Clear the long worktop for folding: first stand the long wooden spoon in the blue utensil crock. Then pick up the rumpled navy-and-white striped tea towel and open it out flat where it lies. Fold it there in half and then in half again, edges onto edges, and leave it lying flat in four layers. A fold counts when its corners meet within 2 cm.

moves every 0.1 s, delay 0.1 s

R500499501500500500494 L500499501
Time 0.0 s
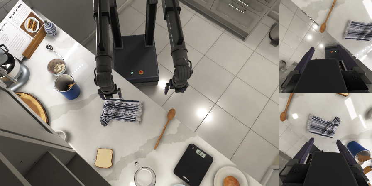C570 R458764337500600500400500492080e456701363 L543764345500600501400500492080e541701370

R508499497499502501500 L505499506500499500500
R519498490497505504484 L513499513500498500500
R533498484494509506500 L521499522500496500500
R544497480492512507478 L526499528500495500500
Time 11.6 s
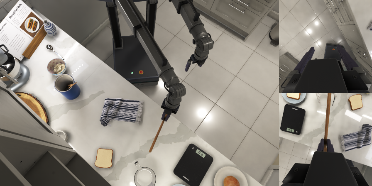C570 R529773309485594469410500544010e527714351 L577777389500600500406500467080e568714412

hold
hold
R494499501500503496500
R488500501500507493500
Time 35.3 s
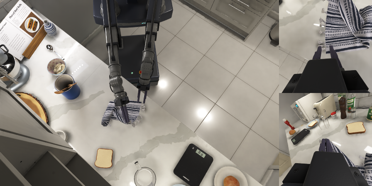C570 R478801311526537411410543492002e459778392 L498826350487576437402500520028e510778415

hold
L501499501
hold
hold
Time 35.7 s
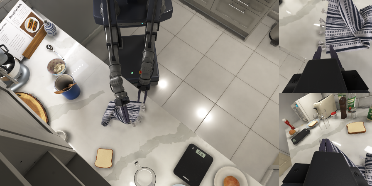C570 R478802312526538411410543492002e459778392 L499826350487576437402500520028e510778415

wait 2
L499504500503500499500
L499509500507500498500
L498512499510500498500
L497513499511500498500
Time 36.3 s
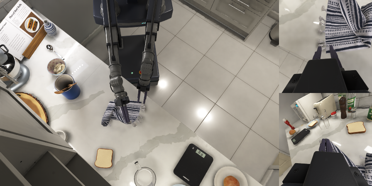C570 R478802312526538411410543492002e459778392 L499828350488581442402500520028e509778410

L497512499511500498500
L498510500510500498500
L499508500508500498500
L499505500506500499500
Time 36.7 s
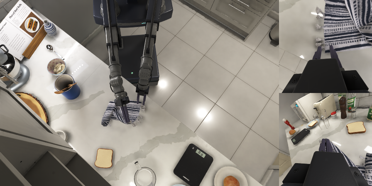C570 R478802312526538411410543492002e459778392 L498833350490588454402500520028e507778404

L499503500505500499500
L499502501
hold
L500500501501500500500
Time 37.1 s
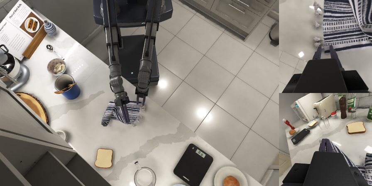C570 R478801312526538411410543492002e459778392 L497835350492591460402500520028e506778399

L500500500
hold
hold
L500500500500500500472
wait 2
